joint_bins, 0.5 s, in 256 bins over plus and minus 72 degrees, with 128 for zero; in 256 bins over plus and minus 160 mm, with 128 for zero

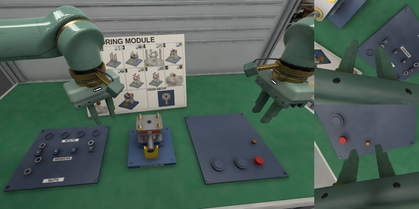R joints 125 59 -105 110 -113 111 -81, 469 -295 142, 0 0 -100, 100 8 0, 30. L joints 120 37 -98 111 -109 107 -104, 459 143 141, 1 0 -100, -62 79 -1, 31. Torso joints 258. Base. Camera 184 0 431, 75 0 -67, 0 -100 0

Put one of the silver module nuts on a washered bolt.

128 128 128 128 128 128 128 69 122 149 119 135 120 121 122 81 128 128 128 128
